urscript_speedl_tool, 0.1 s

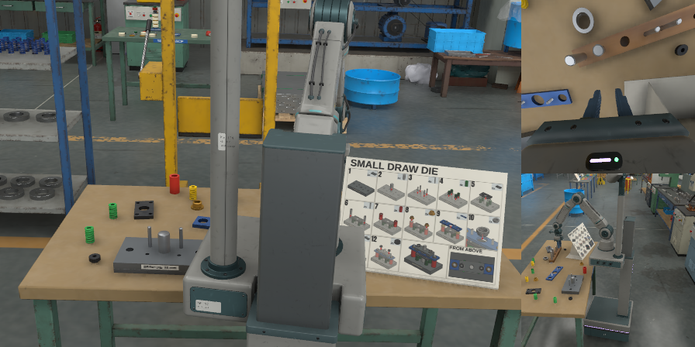R 218 657 1599, 0 100 0, 98 0 -22, 26. Base. Camera 809, 1 37 93, 100 -3 0

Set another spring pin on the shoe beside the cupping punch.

speedl(in_tool([0.196, 0.205, -0.003, 0.00, -0.01, 0.63]), a=5)
rq_move(195)
set_base([0.000, 0.000, 0.00])
